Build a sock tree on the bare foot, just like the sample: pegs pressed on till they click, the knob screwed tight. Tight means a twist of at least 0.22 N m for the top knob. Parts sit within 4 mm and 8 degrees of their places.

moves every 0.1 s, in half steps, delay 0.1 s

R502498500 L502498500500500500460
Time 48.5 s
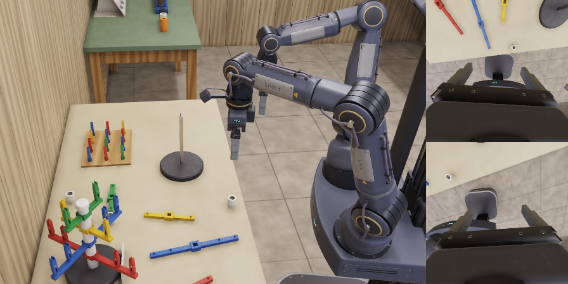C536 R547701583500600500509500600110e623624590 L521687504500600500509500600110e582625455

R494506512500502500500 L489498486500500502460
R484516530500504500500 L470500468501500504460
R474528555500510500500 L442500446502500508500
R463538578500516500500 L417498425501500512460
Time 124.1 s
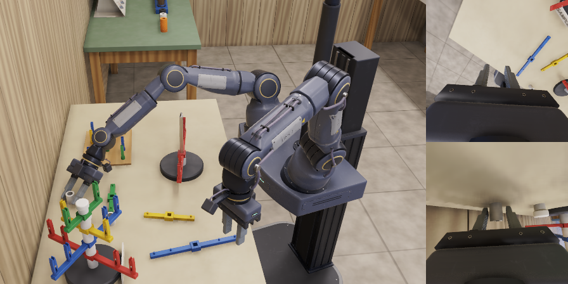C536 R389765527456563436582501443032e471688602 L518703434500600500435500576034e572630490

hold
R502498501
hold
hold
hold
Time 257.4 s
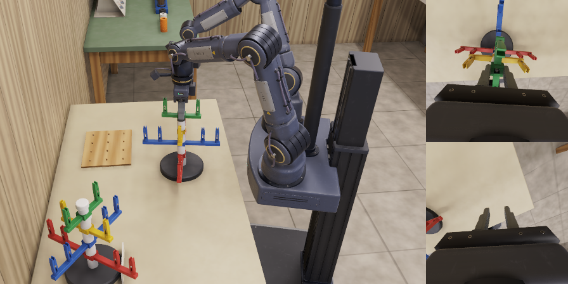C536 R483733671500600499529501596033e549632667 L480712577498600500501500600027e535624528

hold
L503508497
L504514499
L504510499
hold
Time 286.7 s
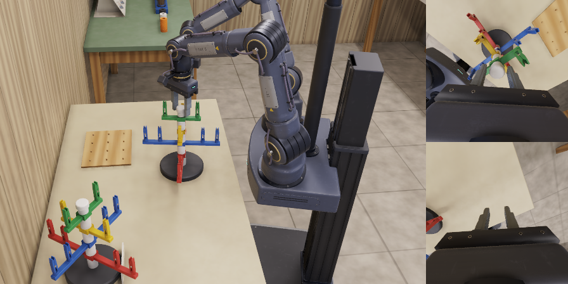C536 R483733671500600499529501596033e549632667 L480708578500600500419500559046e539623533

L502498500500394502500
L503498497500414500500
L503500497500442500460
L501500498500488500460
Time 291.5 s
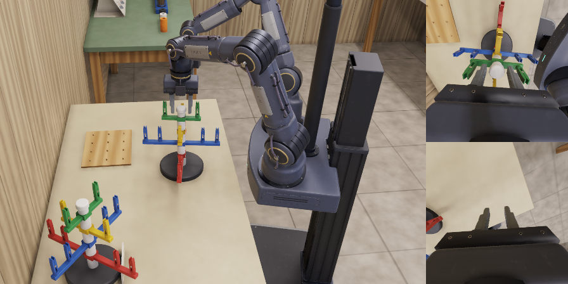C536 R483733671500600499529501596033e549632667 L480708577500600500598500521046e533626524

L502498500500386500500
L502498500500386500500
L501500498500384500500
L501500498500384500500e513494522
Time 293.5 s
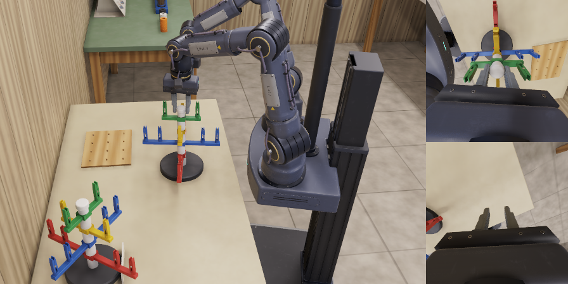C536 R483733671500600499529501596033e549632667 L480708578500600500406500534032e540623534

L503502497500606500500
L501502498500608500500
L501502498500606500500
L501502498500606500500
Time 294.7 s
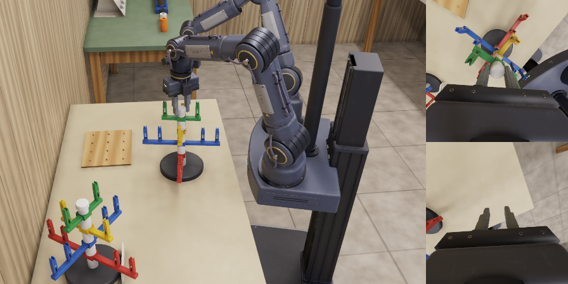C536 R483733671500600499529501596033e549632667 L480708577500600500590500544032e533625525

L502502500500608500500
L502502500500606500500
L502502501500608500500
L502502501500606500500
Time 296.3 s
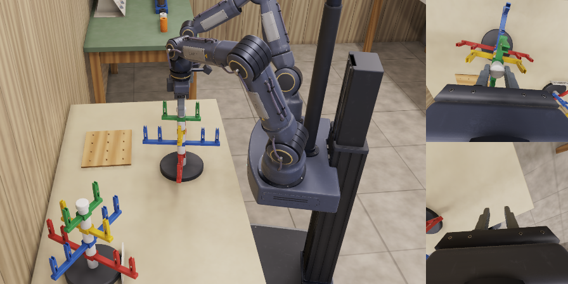C536 R483733671500600499529501596033e549632667 L479708577500600500505500400032e528628519

hold
hold
L504502499500530498500
L504502499500552498500
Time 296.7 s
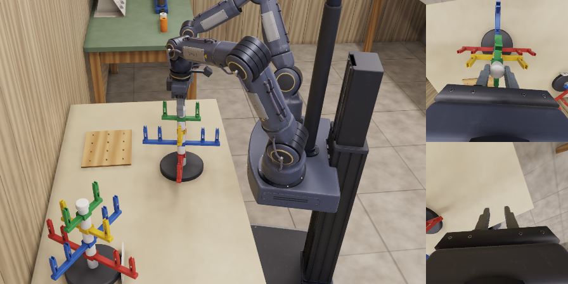C536 R483733671500600499529501596033e549632667 L479708577500600500493500400032e527629518

L504502499500538500500
hold
hold
L504502499500526498500
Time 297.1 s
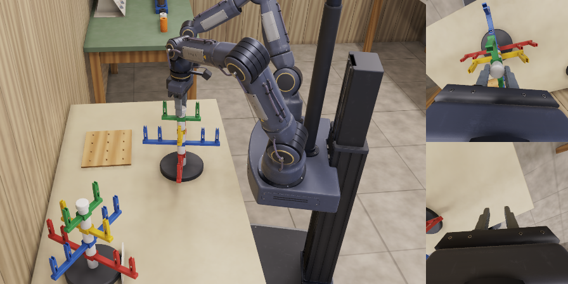C536 R483733671500600499529501596033e549632667 L479708577500600500469500405032e526629517

L504502499500544498500
L504502499500532500500
hold
hold
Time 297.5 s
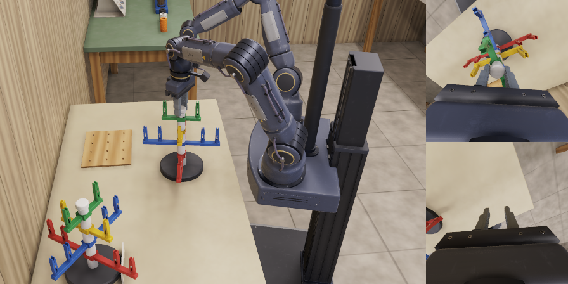C536 R483733671500600499529501596033e549632667 L479708578500600500450500413032e525630517

L504502499500502500524
hold
hold
hold
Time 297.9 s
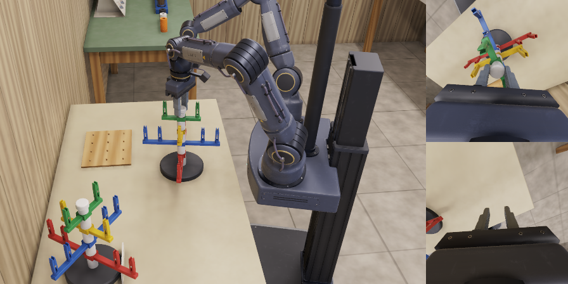C536 R483733671500600499529501596033e549632667 L479708578500600500450500414040e525630517

hold
hold
L501494498
L504474499
L504450499
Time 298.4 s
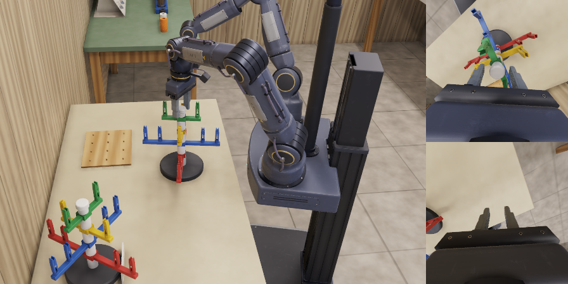C536 R483733671500600499529501596033e549632667 L480708577500600500449500414056e525630517

L507428496500494500500
L514414491500486500500
L527402483500470500500
L539400474500452500500
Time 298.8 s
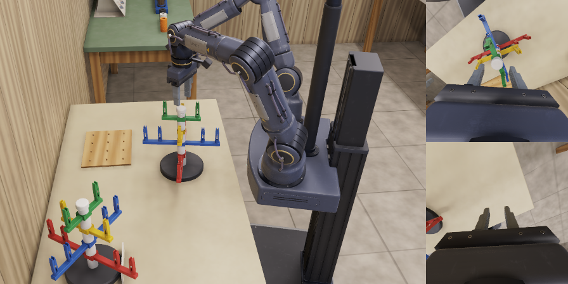C536 R483733671500600499529501596033e549632667 L481693577500600500454500411056e530628516

L558408466500440500500
L574426456500434498500
L585454451500434498500
L591482448500432500500
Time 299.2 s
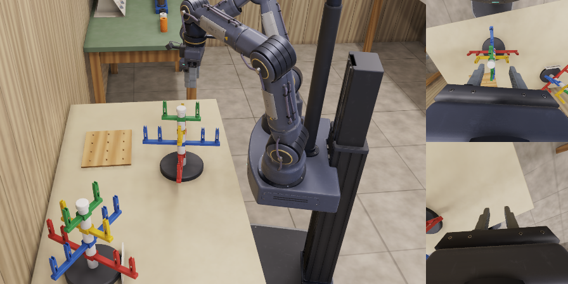C536 R483733671500600499529501596033e549632667 L493674570500600500494500400056e544624511

L591518450500434500500
L588548455500436498500
L564574467500444498500
L533580482500458498500
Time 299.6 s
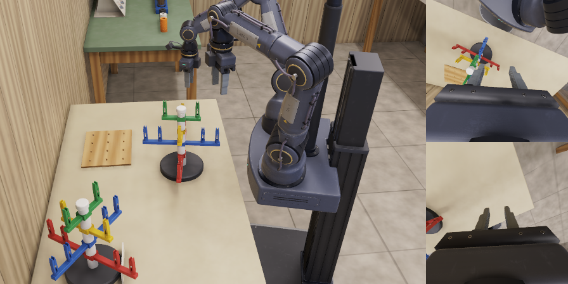C536 R483733671500600499529501596033e549632667 L514679558500600500549501413056e568626500

L513564493500474498500
L506538499500486500500
L504518499
hold
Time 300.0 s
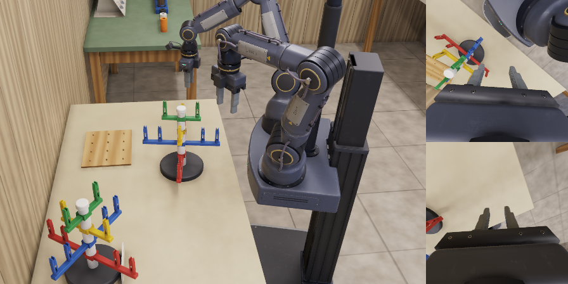C536 R482733671500600499529501596033e549632667 L517691557500600500563500422056e570626500

hold
hold
hold
hold
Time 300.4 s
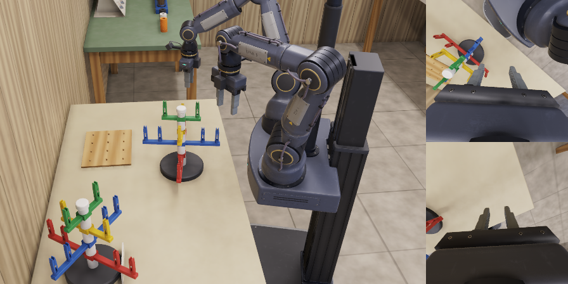C536 R483733671500600499529501596033e549632667 L517691557500600500563500423056e570626500

hold
hold
hold
hold
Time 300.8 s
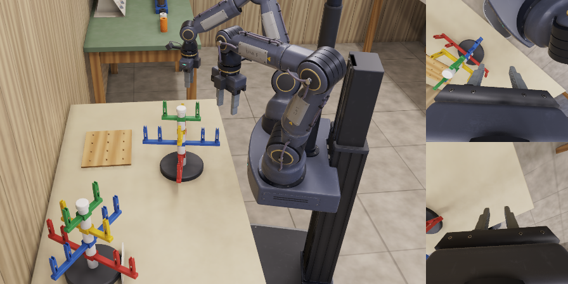C536 R483733671500600499529501596033e549632667 L517691557500600500563500423056e570626500

done
